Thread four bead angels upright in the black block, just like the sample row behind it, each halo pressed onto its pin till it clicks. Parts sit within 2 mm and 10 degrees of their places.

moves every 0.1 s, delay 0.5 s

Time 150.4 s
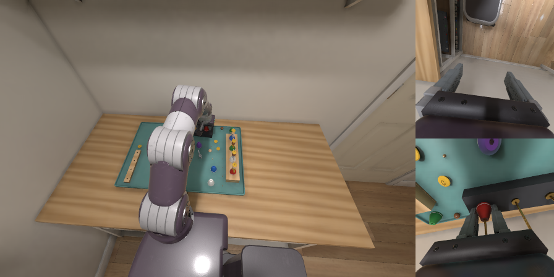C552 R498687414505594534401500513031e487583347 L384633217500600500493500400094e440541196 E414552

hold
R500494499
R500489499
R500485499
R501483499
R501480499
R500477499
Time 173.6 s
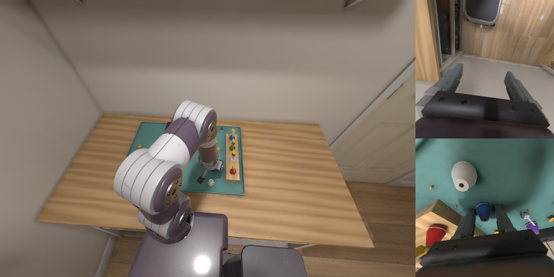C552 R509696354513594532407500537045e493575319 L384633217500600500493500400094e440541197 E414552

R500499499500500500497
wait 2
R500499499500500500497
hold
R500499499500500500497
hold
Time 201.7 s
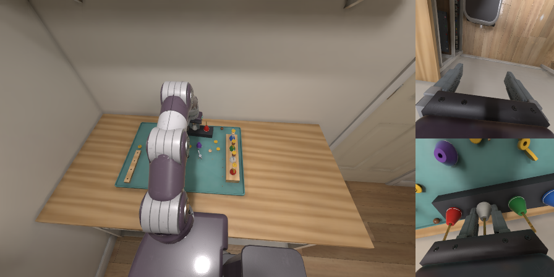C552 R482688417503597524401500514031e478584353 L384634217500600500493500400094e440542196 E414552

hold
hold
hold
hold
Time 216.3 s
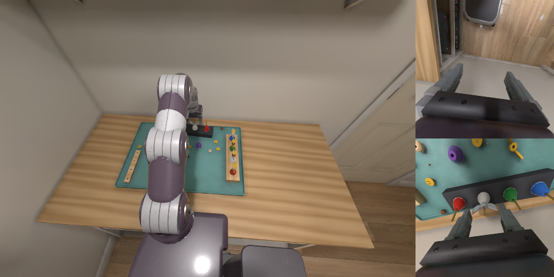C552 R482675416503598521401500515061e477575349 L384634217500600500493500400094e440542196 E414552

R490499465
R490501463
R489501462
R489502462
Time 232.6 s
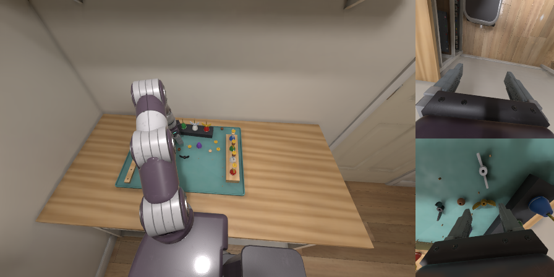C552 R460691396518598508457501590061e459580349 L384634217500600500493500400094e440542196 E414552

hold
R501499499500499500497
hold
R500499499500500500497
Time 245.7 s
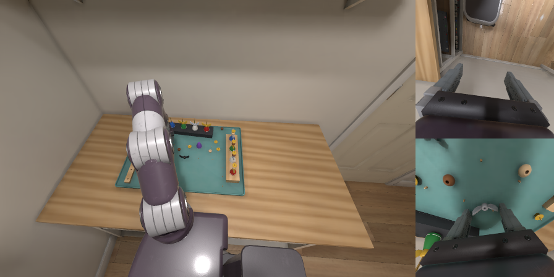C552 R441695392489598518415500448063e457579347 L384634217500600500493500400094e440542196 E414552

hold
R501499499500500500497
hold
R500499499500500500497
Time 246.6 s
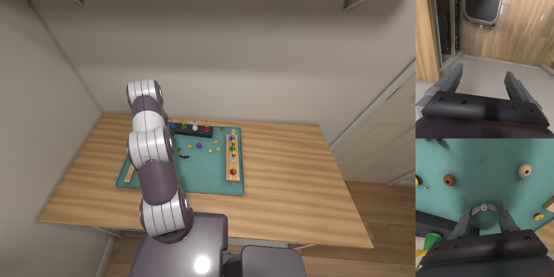C552 R441695392490598518415500448053e457579347 L384634217500600500493500400094e440542196 E414552

R501491499
R501487499
R501484499
R501480499500501501500
R500478499500503501500
R500474500500507500500
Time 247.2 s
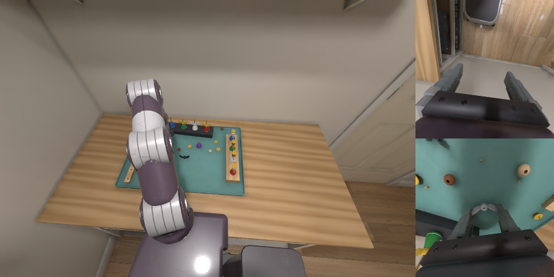C552 R441693392489598518415500448053e457577346 L384634217500600500493500400094e440542196 E414552

R501472500500510500500
R502471500500512500500
R502470502500514500500
R502471504500516500500
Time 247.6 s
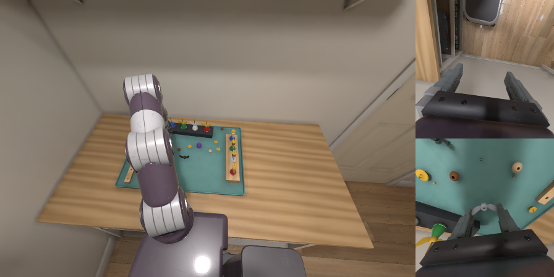C552 R441685392489598518414500449053e458571343 L384634217500600500493500400094e440542196 E414552

R503473508500516500500
R505476513499516500500
R506479518499516500500
R506485523500515500500
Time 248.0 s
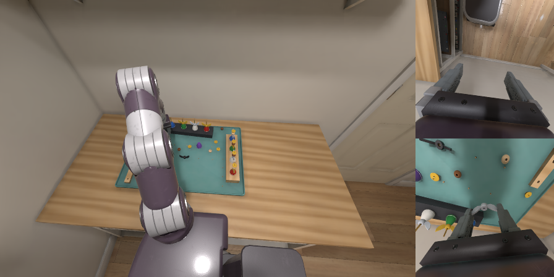C552 R442672393493598520406500466053e458563338 L384634217500600500493500400094e440542196 E414552

R507491527500515500500
R508495529500513500500
R508498528501511499500
R507500526501507500500
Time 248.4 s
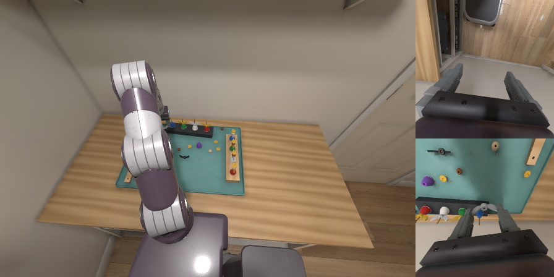C552 R443662399498598521400499491053e459560336 L384634217500600500493500400094e440542196 E414552

R506501523
R505503519501500500500
R504505515
R502508509
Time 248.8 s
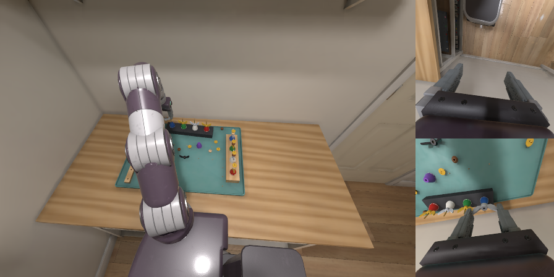C552 R446659411502598520401500512053e459566342 L384634217500600500493500400094e440542196 E414552

R501510503
R501508500
R501506499
hold
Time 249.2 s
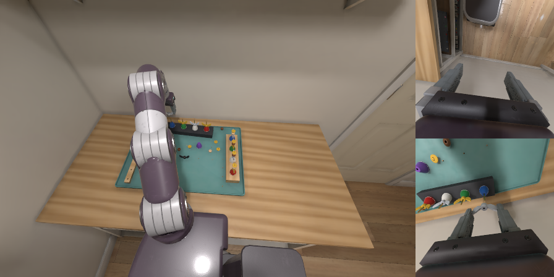C552 R448661421503598520401500514053e460574348 L384634217500600500493500400094e440542196 E414552

hold
hold
R500499498
R499500497
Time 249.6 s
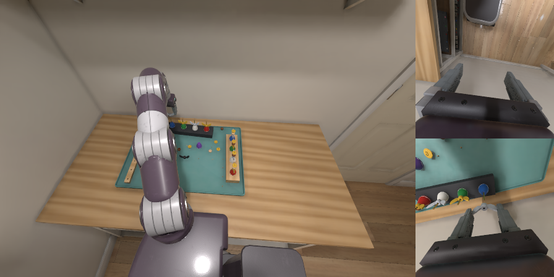C552 R448665422503598521401500514053e460577350 L384634217500600500493500400094e440542196 E414552

R499501496
R499501497
R499502498
R500503499
R501503499
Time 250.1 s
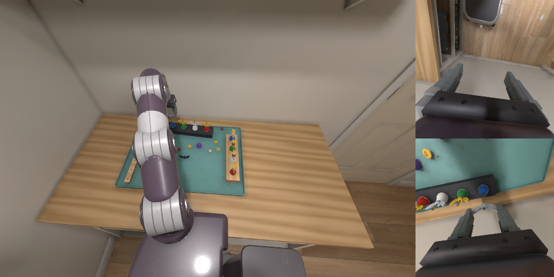C552 R448666421503598521401500514053e460577349 L384634217500600500493500400094e440542196 E414552

R502503499
R502503499
R501504499
R500504498
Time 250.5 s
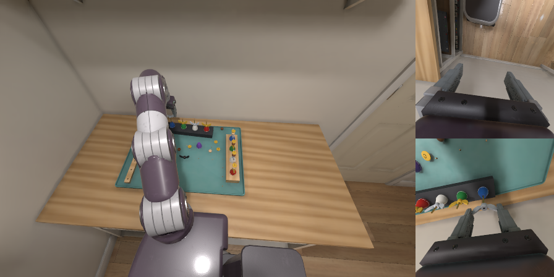C552 R447667421503598521401500514053e459577350 L384634217500600500493500400094e440542196 E414552

R500504498
R501504499
R501504499
R501505499
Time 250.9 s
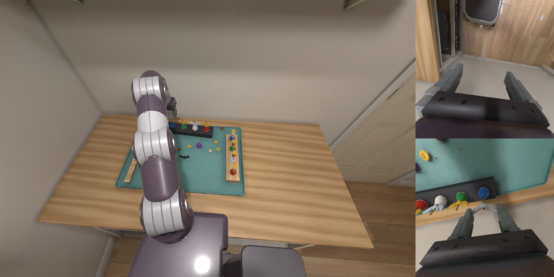C552 R448670421503598521401500514053e459578350 L384634217500600500493500400094e440542196 E414552

R500505499
R500504499
R501504498
R501504499
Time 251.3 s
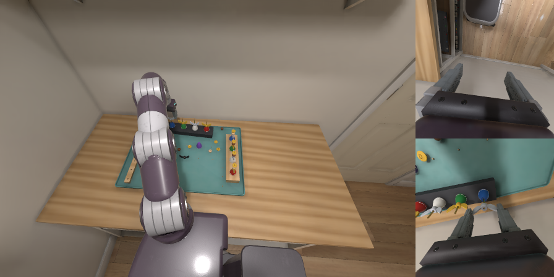C552 R448672421503598521401500514053e459580351 L384634217500600500493500400094e440542196 E414552

R501504499
R501504499
R501504499
R501503499
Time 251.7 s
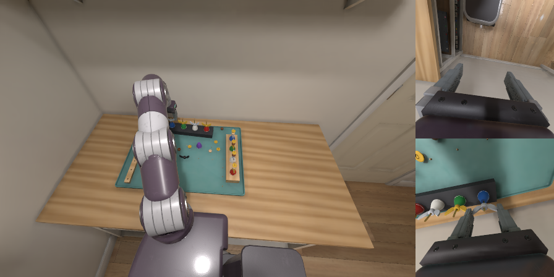C552 R448675421503598521401500514053e459581351 L384634217500600500493500400094e440542196 E414552

R501502499
R500501499
R500500499
hold
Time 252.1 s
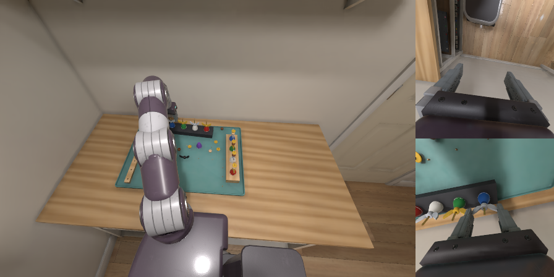C552 R448677421503598521401500514053e459583352 L384634217500600500493500400094e440542196 E414552

R501500499
hold
hold
R500499499500500500505
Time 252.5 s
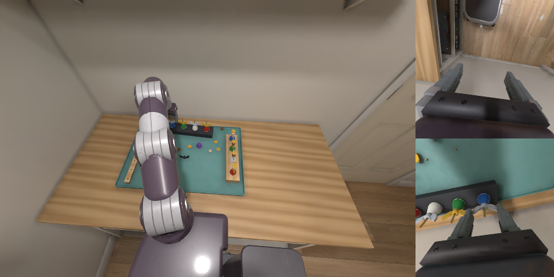C552 R448678421503598521401500514053e459583352 L384634217500600500493500400094e440542196 E414552

hold
hold
hold
hold
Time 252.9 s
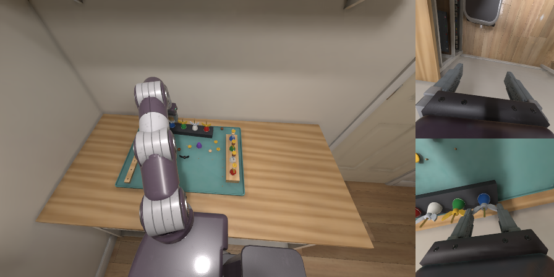C552 R448678421503598521401500514053e459583352 L384634217500600500493500400094e440542196 E414552

hold
R500495499
R501490498
R501486498
R501484499
R501482499
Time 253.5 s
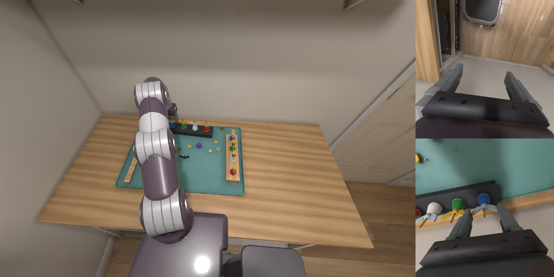C552 R448678421503598521401500514058e459583352 L384634217500600500493500400094e440542196 E414552

R500479498500499500497
R498480490500496500500
R495485481500494500497
R492493474500493500500
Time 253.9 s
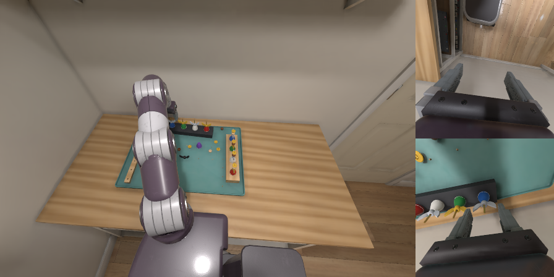C552 R448673421503598521401500514058e459580351 L384634217500600500493500400094e440542196 E414552

R491500469500491500497
R491504465500488500500
R490506463500487500497
R490505463500487500500e496483487 Le500501500
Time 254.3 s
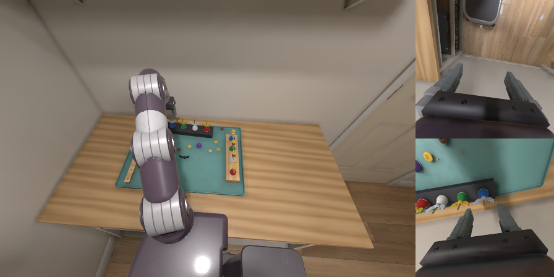C552 R446665416502598521400500508052e459573346 L384634217500600500493500400094e440542196 E414552

R489505463500486501497
R490506463501486501500
R490506463501486500497
R491507463500488500500
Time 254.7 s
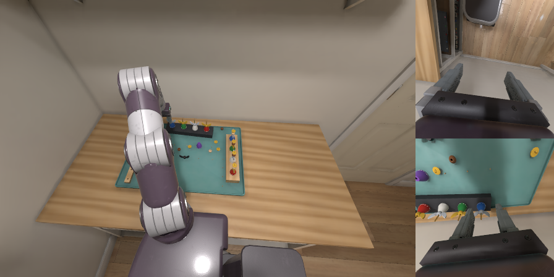C552 R442667402498597522400500491046e458564339 L384634217500600500493500400094e440542196 E414552

R491509464500490500497
R492513470500492500500
R493517476499494500497
R495521482
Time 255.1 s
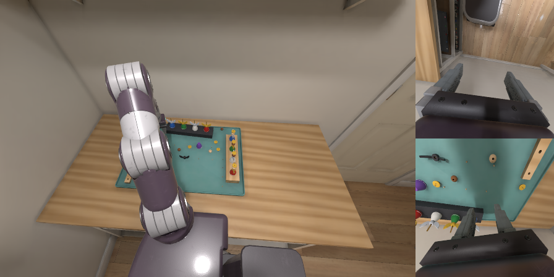C552 R437670386493597523405500470040e456559333 L384635217500600500493500400094e440543196 E414552

R497522488500499501497
R498520494
R499517497500500500500
R500514498
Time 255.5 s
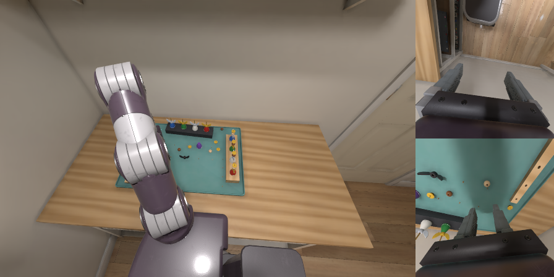C552 R434677373490597522409501458034e452559331 L384635217500600500493500400094e440543197 E414552

R500511499
R500509498
R500506499500500500503
R501502499
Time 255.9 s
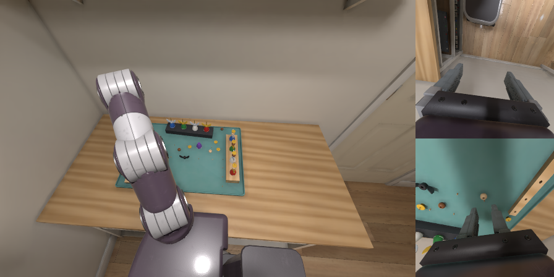C552 R433686370490597522409500457031e449565334 L384635217500600500493500400094e441543196 E414552

R501500499500500500497
hold
hold
hold
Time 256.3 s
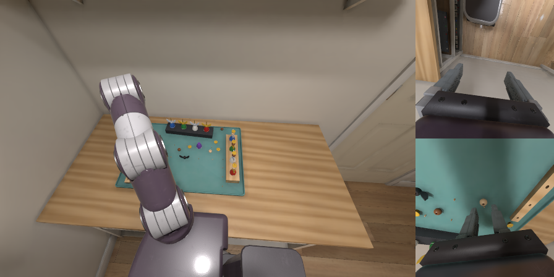C552 R433691370490597522410500457032e448569337 L384635217500600500493500400094e441543196 E414552

hold
R501501500
R501503500
R501505500
R501507501
R501507500
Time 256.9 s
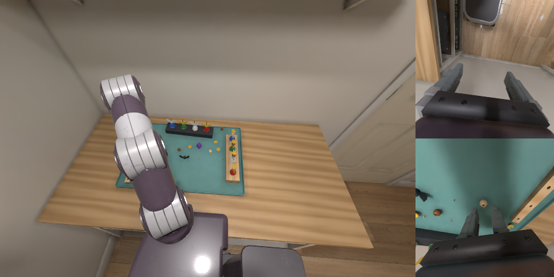C552 R433691370490597522410500457029e448569337 L384635217500600500493500400094e441543196 E414552

R500506500
R500504499
R501503498
hold
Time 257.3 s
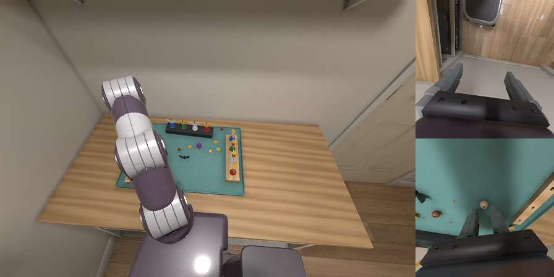C552 R433694370490597521410500457029e448572338 L384635217500600500493500400094e441543196 E414552

R500500499
R500499499500500501497
hold
R501499499500500500497
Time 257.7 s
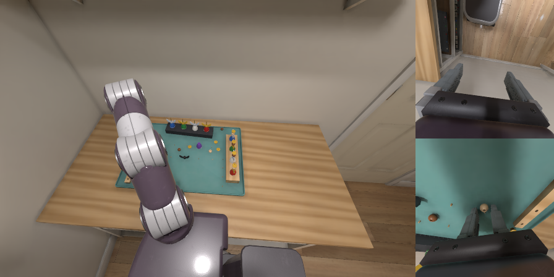C552 R433697370490597522410500457029e447574339 L384635217500600500493500400094e441543196 E414552

hold
R501499499501500500497
hold
R500498499500500500497
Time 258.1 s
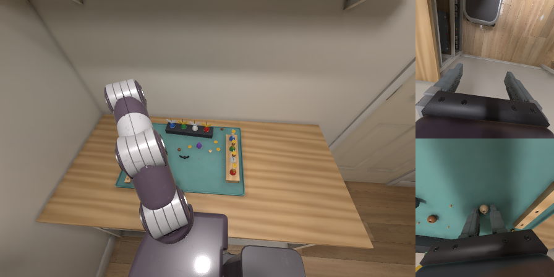C552 R433697370490597521410500457026e447574339 L384635217500600500493500400094e441543196 E414552

hold
R501499500500500500497
hold
hold
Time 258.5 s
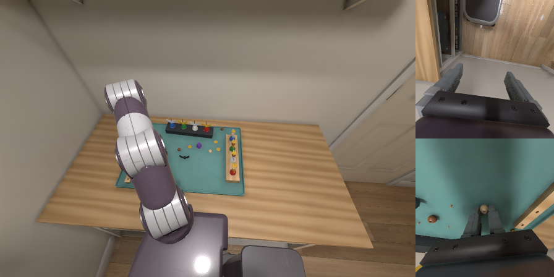C552 R433697370490597522410500457020e447574339 L384635217500600500493500400094e441543196 E414552

hold
R501495499
R501491499
R501487499
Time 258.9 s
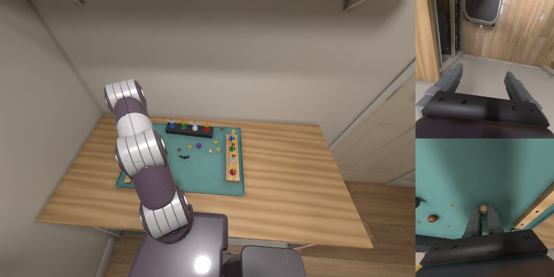C552 R433697370490597522410500457018e447574339 L384635217500600500493500400094e441543196 E414552

R500484499
R500481499
R500477500
R500474499
R501472498
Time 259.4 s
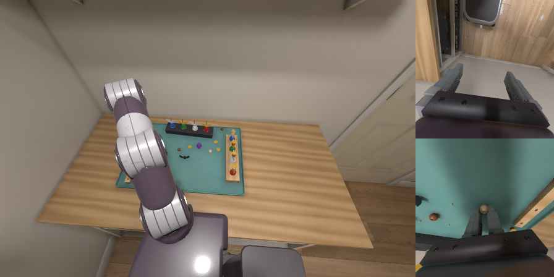C552 R433695370490597522410500457018e448571338 L384635217500600500493500400094e441543196 E414552

R501471501500501500500
R501469505500502500500
R503469511500503500500
R505470517500505500500
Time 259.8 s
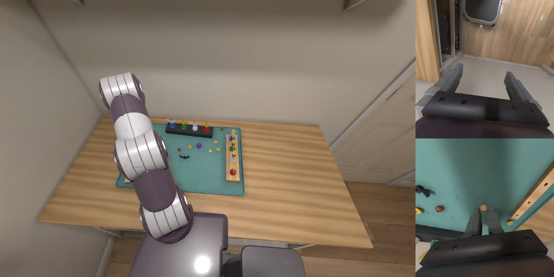C552 R433686370490597522410500457018e450564333 L384635217500600500493500400094e440543196 E414552

R508476524500508500500
R511484529500511500500
R512491532500514500500
R512495534500515500500
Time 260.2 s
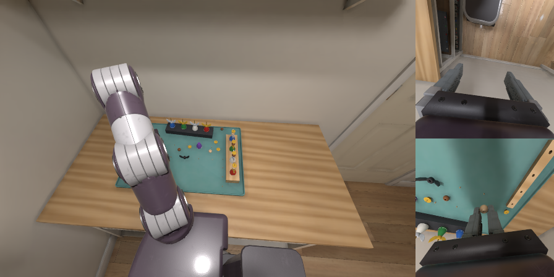C552 R433673372490597522409500459018e454555327 L384635217500600500493500400094e440543197 E414552

R511497534500515500500
R510497534501515500500
R510497534501514500500
R510498533501512500500
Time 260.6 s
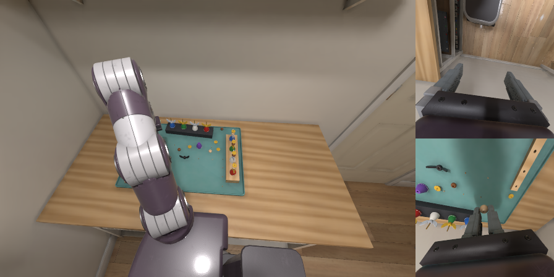C552 R436664384493597523404500472018e456555329 L384635217500600500493500400094e440543197 E414552

R510500531501511500500
R510501528501509500500
R509500525501506499500
R508501522501504499500
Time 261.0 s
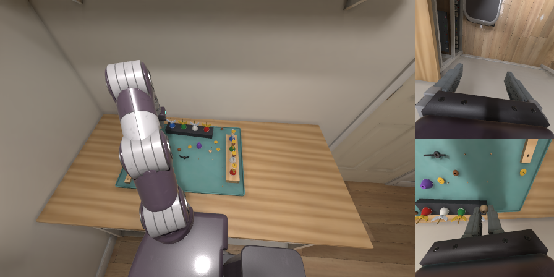C552 R441663399498597524400500495018e457561337 L384635217500600500493500400094e440543196 E414552

R507503518501502500500
R506507514501501500500
R504509509
R502509504
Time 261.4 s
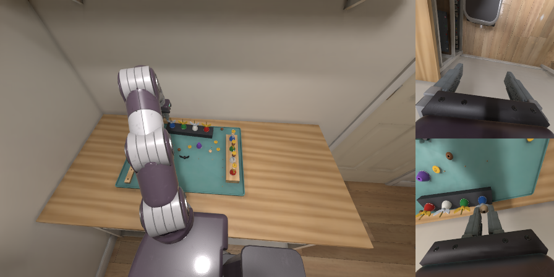C552 R445663413502597523401500510018e458569344 L384635217500600500493500400094e440543196 E414552

R501507501
R501505499
hold
hold
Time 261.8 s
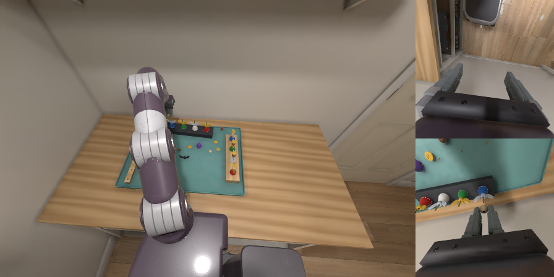C552 R447665421504597524401500514018e459576348 L384635217500600500493500400094e440543196 E414552

hold
R500499499
R501500499
R501500499
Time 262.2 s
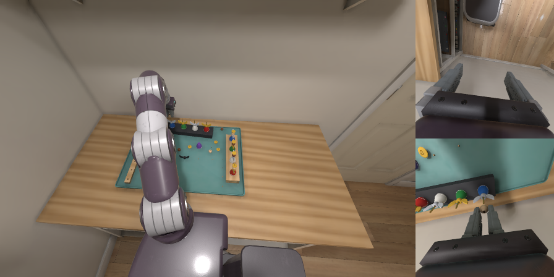C552 R448669421504597524401501514018e459577349 L384635217500600500493500400094e440543196 E414552

R501500499
R501501499
R501502498
R500503498
R500503499
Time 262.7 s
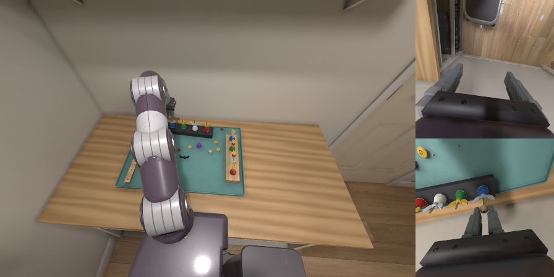C552 R448669421504597524401500514018e459577349 L384635217500600500493500400094e440543196 E414552

R501503499
R501503499
R501503499
R501504499
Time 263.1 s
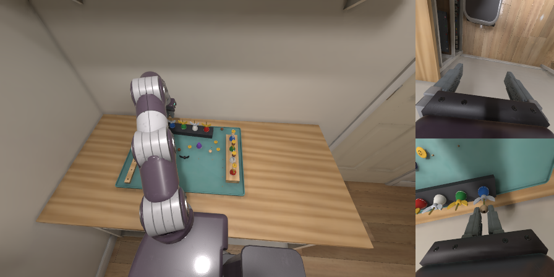C552 R448671421504597524401500514018e459578350 L384635217500600500493500400094e440543196 E414552

R501504499
R501504499
R500504499
R500502499
